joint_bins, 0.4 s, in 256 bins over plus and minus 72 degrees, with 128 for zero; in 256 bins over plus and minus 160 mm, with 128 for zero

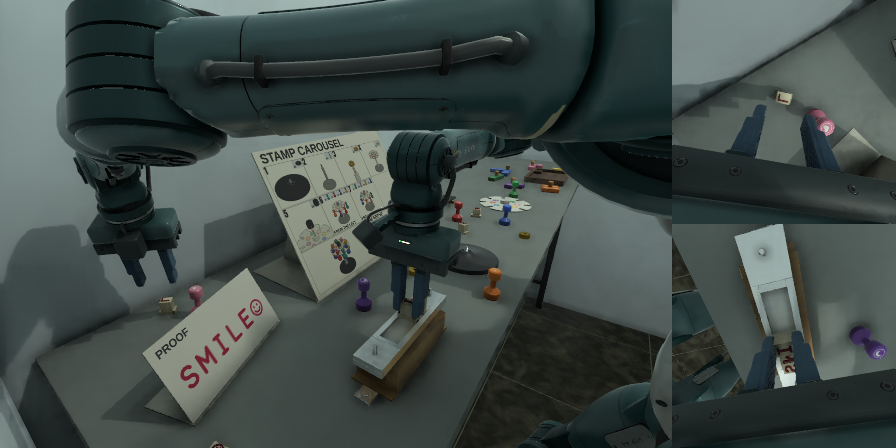R joints 72 -16 -93 86 -107 91 -1, 279 174 83, 0 0 -100, 97 23 0, 19. L joints 89 50 -112 53 -69 59 150, 599 439 86, 23 -13 -97, -47 -88 0, 40. Torso joints 430. Base. Camera 14 505 374, 74 -57 -37, -62 -79 -2

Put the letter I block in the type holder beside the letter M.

127 128 126 127 127 126 128 18 128 128 128 128 128 128 128 93 128 128 128 128
